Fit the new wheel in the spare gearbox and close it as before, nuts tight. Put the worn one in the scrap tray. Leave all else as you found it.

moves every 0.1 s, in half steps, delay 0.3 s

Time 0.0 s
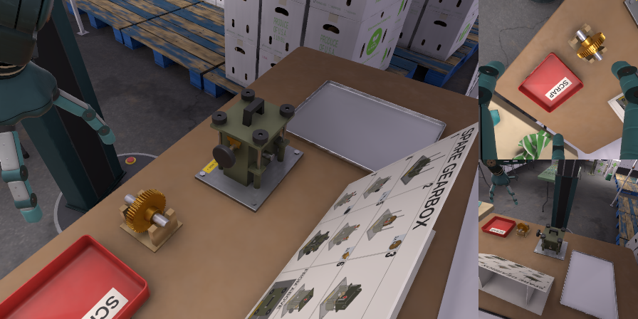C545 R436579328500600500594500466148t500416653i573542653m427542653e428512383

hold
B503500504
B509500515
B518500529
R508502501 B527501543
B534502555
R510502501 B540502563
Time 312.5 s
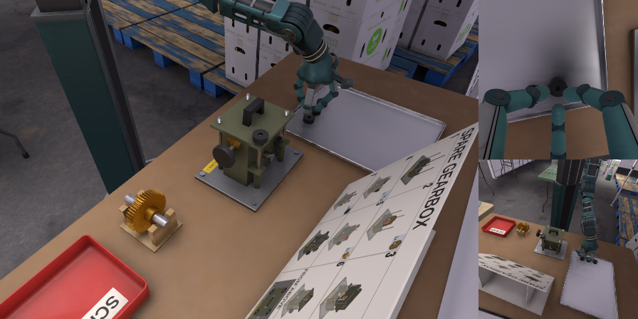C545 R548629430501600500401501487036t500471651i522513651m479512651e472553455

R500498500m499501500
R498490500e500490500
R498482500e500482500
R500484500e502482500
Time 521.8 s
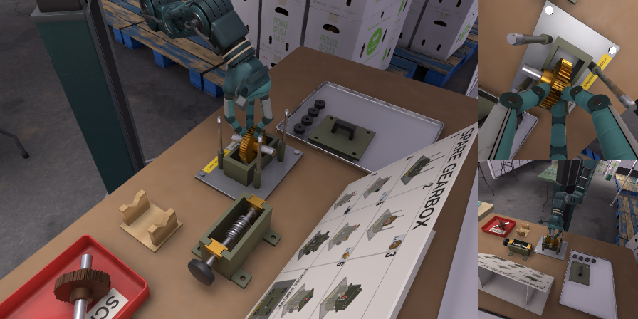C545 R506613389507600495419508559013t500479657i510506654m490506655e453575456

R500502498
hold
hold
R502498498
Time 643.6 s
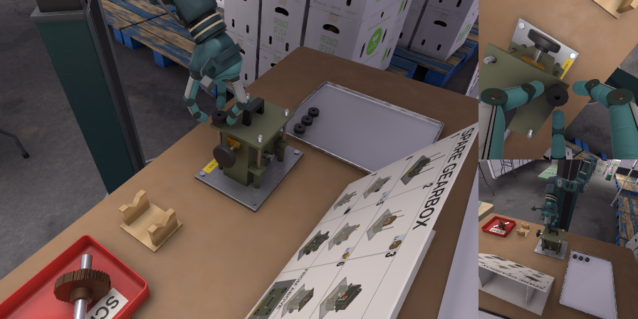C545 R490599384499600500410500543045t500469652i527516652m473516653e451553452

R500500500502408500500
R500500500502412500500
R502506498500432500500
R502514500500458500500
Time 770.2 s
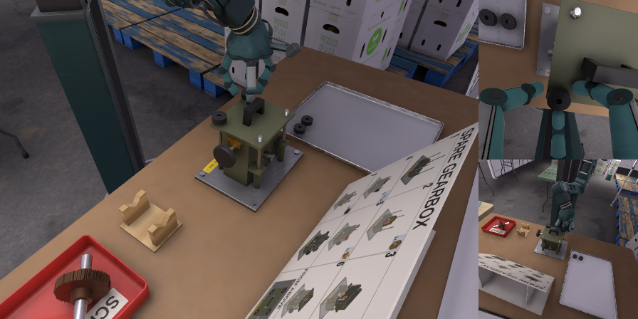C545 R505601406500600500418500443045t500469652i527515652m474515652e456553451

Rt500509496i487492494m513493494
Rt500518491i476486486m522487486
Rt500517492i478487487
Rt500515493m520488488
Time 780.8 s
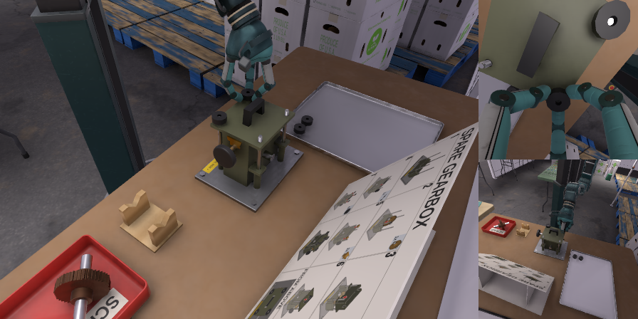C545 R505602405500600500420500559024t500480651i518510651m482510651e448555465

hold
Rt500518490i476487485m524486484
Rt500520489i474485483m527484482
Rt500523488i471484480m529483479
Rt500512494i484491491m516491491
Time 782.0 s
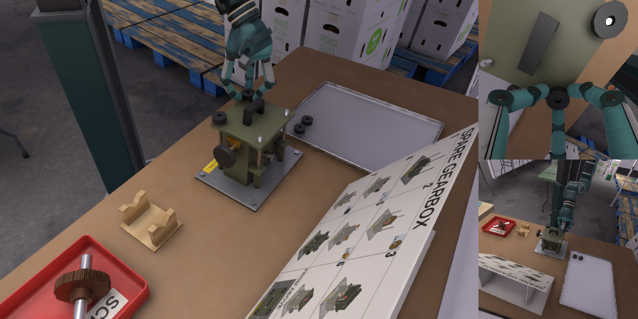C545 R505601406500600500419500559030t500476652i520512652m480511652e447555465

hold
hold
R500500500500494500500
R500500500500480500500
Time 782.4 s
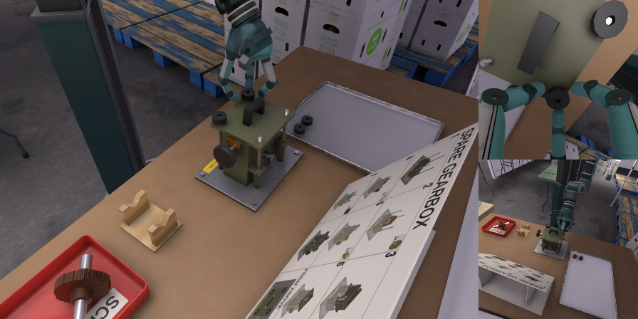C545 R505601406500600500419500559044t500470652i526515652m474515652e447555465

R500502500500456500500
R500502500500428500500
R500500500500410500500
R500500500500402500500
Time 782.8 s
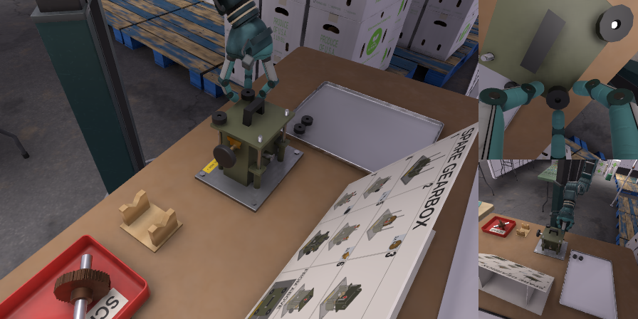C545 R505601406500600500410500544045t500469652i527516652m473515652e448555464

R500500498500402500500
R502500498500404500500
R502500500502424500500
R500500500502464502500
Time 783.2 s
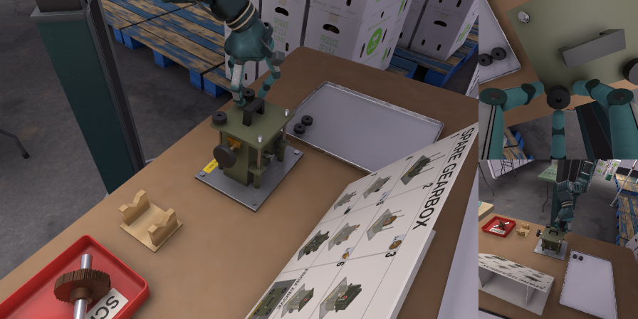C545 R505601406500600499403500475045t500469652i527516652m473515652e452554457

hold
R500498500500500500500
hold
R500500500
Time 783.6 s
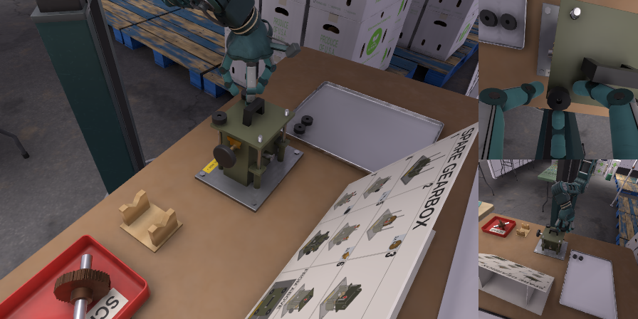C545 R505601406500600500418500443045t500469652i527516652m473515652e456553451

Rt500504500i496498500m505497500
Rt500510500i491495500m510494500
Rt500510501i490494501m510494500
Rt500506501i495497501m505497500
Rt500504501i498499500m500500499
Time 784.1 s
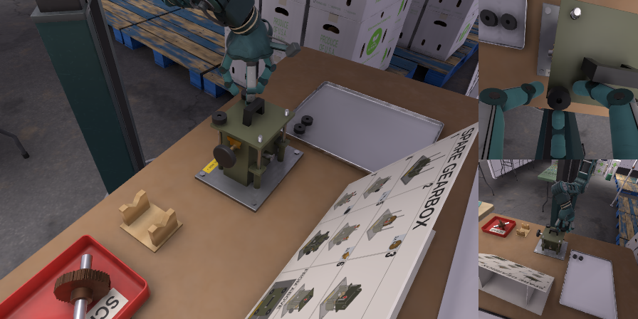C545 R505601406500600500418500443041t500471652i525515652m475514653e456553451

Rt500508496i488493494m513492494
Rt500517491i476486486m524486486
Rt500515491i478487487m522487487
R500500500500518500500t500515492
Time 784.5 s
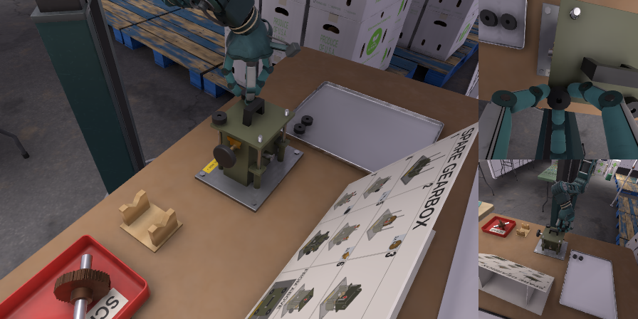C545 R505601406500600500418500443028t500479653i520512653m480511653e456553451

R500498500500552500500t500516492i477487486m523487487
R500498500500574500500
R500498500500580500500t500517492
R500498500498580500500t500518491i476486485m524486485
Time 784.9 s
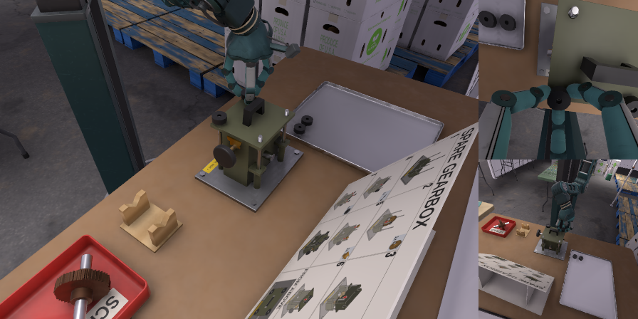C545 R505602406500600500412500453025t500480652i519511652m482510652e454554454

R500498500498580500500t500519490i474485483m526485484
R498498500498580498500t500522488i471483480m529484481
R498498500500582498500t500524487i469482478m531482478
R500498500500564498500t500524486
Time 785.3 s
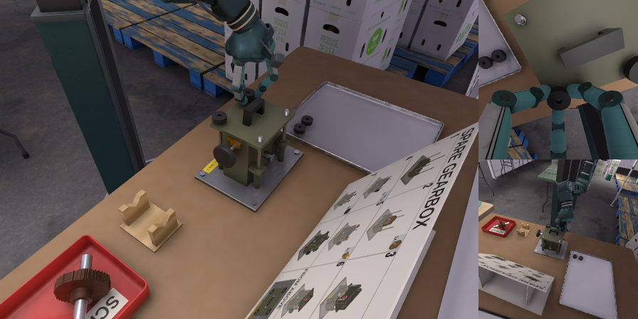C545 R505602406499600500401499512024t500480652i519511652m483510652e450555462

R498498500498530500500
hold
hold
Rt500518491i475486485m524486485
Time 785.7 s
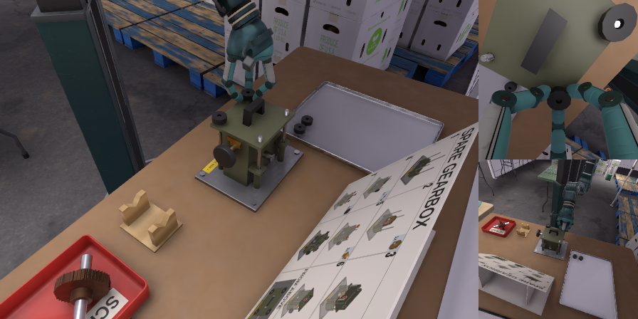C545 R505602406501600500419500559024t500481651i518511652m483510652e447555465

Rt500506497i491495496m509495496
Rt500499500i501500500m499500500
Rt500499500
Rt500499500i501501500m499501500
R500500500t500499500i502501500m499501500
Rt500495500i505503500m495503500
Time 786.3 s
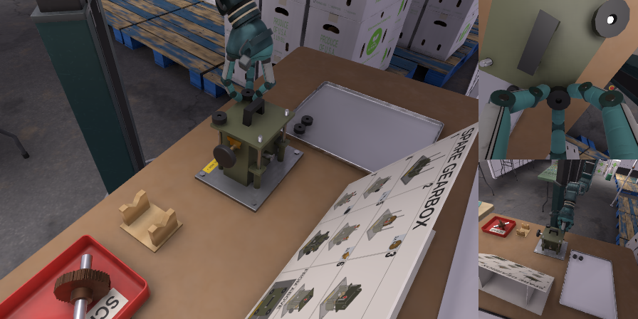C545 R505601406500600499420500560029t500478652i520512653m480511653e447555465

Rt500493500m494504500
Rt500495500m495503500
hold
R500498502500498500500t500499500
R500486502500490500500
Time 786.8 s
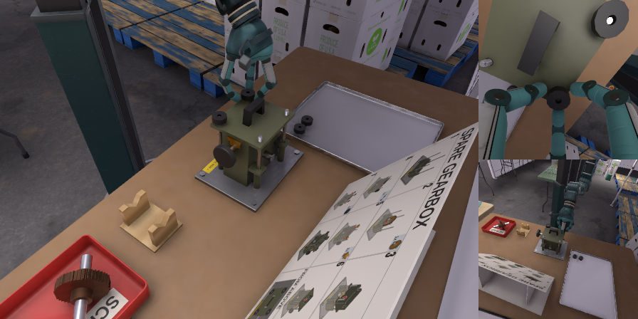C545 R505601406500600499420500559040t500472652i525514653m475514653e447555465

R498476502500484500500
R500482500500488500500
hold
hold
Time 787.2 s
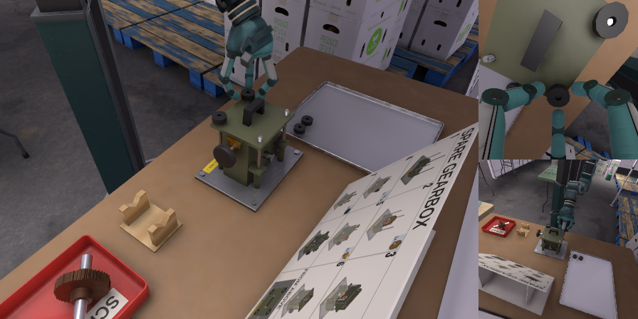C545 R505599406500600499416500554042t500471652i525514653m474515653e448555465

R498500500
R498498500502498500500
R500490500500486500500
R502480500500472500500
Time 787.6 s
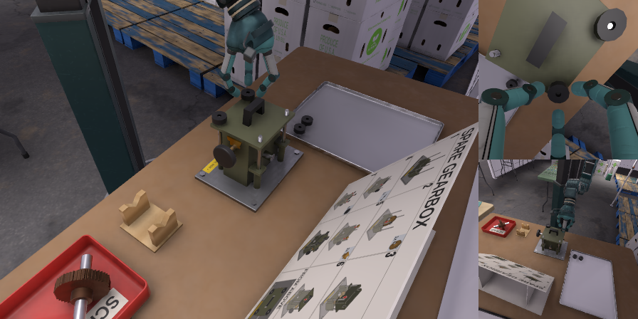C545 R505598406500600499415500552042t500471652i525515653m474515653e448555464

R500476498500466500500
R500476498500466500500
R506480504500466500500
R513488511502464500500
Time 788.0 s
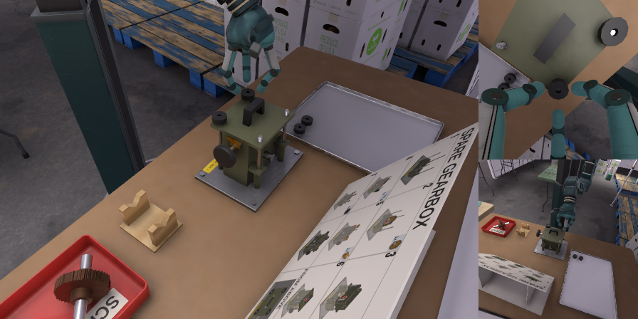C545 R505594406500600499407500536042t500471652i525515653m474515653e449555463

R523496518502464500500
R532504522500464500500
R534506525500466500500
R536504527500466500500
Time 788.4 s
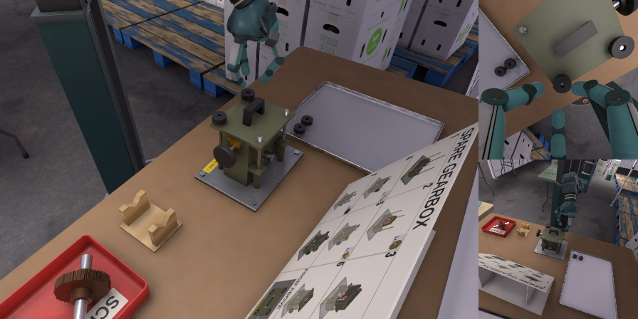C545 R508591408500600500400500510042t500471652i525515653m474515653e452554460

R536504527502466500500
R538506525502466500500
R542514523500466500500
R544524525500470500500
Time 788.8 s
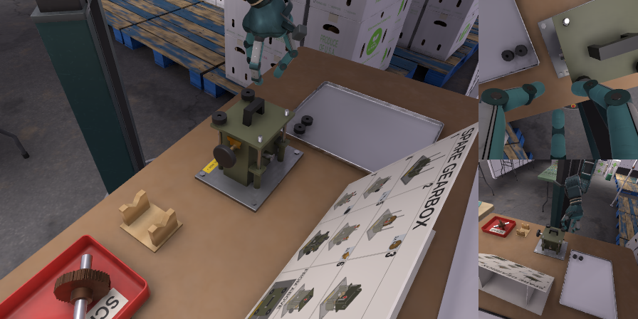C545 R516593414500600500401500483042t500471652i525515653m474515653e455554457

R552536524500474500500
R558550524502478500500
R560556519502480498500
R560558517500482498500
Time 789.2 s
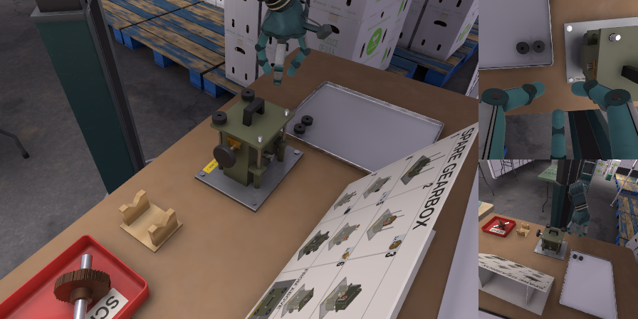C545 R526598419499600499408499461042t500471652i525515653m474515653e461553454

R558560520500482498500
R554558522500482498500
R542558519500488498500
R529558514500494498500
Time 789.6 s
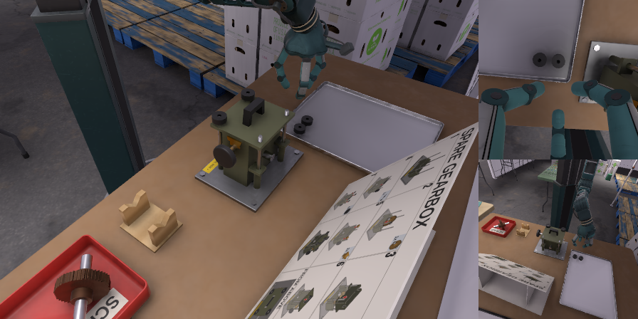C545 R539611424499600500415499447042t500471652i525515653m474515653e470550451

R517556513
R509552511
R504532506
R500510502
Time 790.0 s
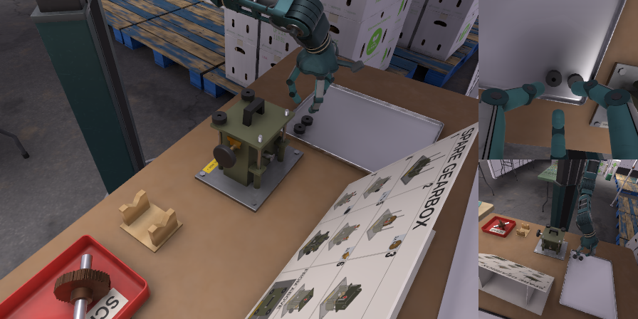C545 R546624427499600500418500442042t500471652i525515653m474515653e477547449

hold
hold
hold
hold
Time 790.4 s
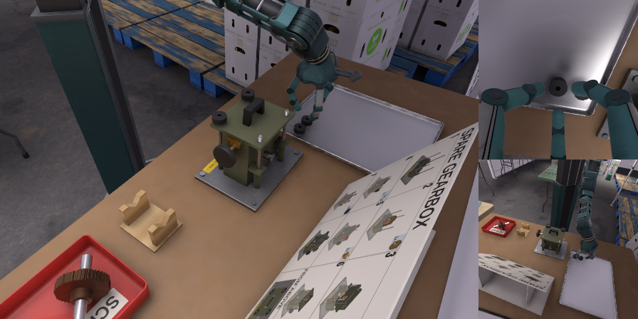C545 R547628428500600500418500442042t500471652i525515653m474515653e479546448

R502502498
hold
hold
hold
R498514502500484500500
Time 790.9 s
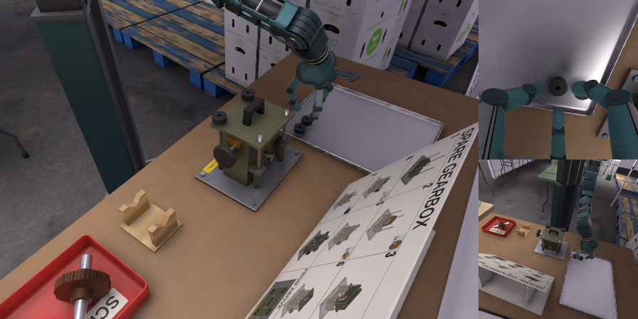C545 R547628428500600500418500442042t500471652i525515653m474515653e479546448

R498528502500472500500
R500530502500480500500
R502524500500492500500
R502522500
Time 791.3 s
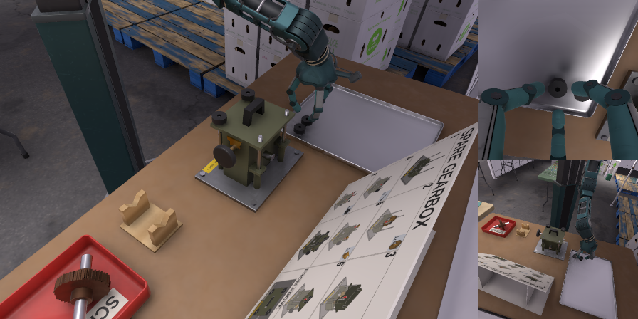C545 R547631428500600500423500436042t500471652i525515653m474515653e482544446

R500518500
R500510500
hold
hold
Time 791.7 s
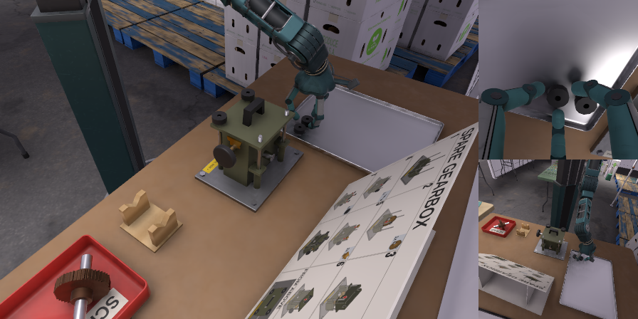C545 R547636428500600500427500431042t500471652i525515653m474515653e487540443

hold
Rt500504500i495497500m505497500
hold
Rt500504501
Rt500504501i495497500m505497500
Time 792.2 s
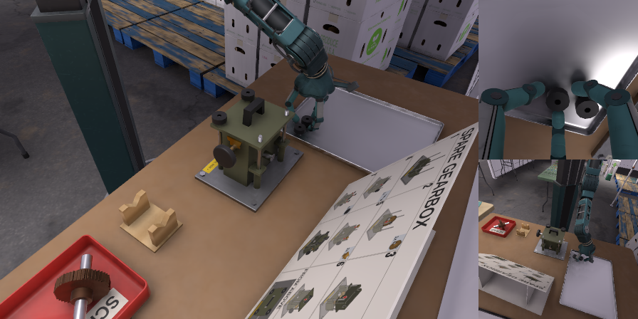C545 R547637428500600500427500431042t500471652i525514653m474515653e488540442

Rt500505500i497498500
Rt500505498i494497498m506497498
Rt500511494i485492492m515492492
Rt500511495i485491492m515491492
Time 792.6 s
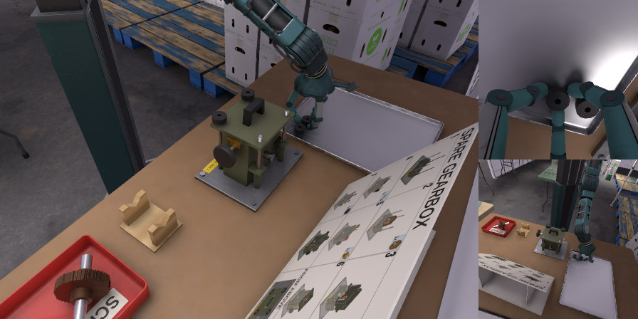C545 R547637428500600500427500431030t500476653i519511653m480512653e488540442

Rt500513494i482490490m518490490
Rt500520490i474485483m525486484
Rt500522489i471483480m528484481
Rm528484481
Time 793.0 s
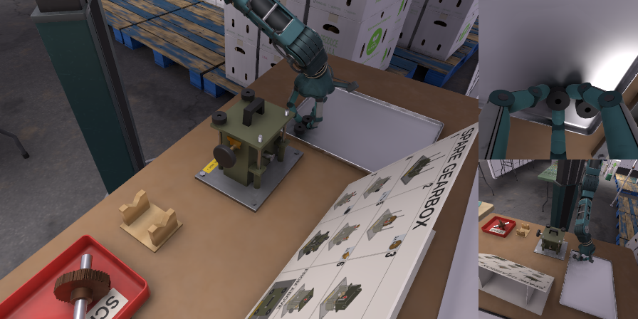C545 R547637428500600500427500431025t500478652i518510652m482510652e488540442

Ri470483479
R500490502i471483480
R500472502500502500500m527485482
R498458500500504500500
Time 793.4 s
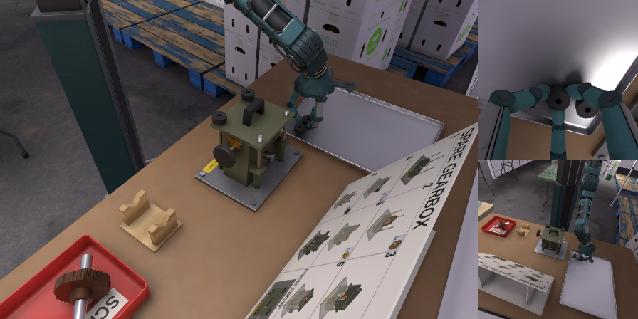C545 R547637428500600500427500431024t500479651i518510652m483510651e488540442

R498450496500506500500
R495438490500506500500
R493426483500506502500t500520490i471484481m527486483
R490418477500506502500
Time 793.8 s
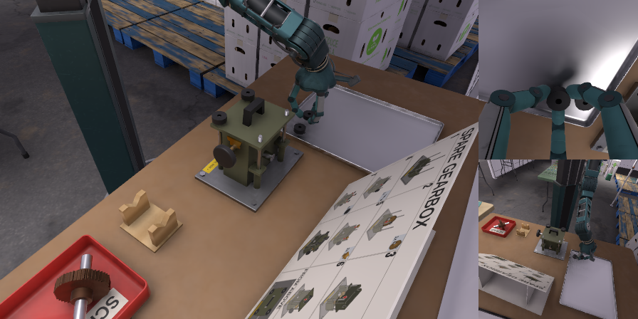C545 R547630428500600500426500433024t500480651i518510652m483510651e481545447

R490416471500506500500
R485420461500506500500
R476430452m526486484
R469438442500504502500
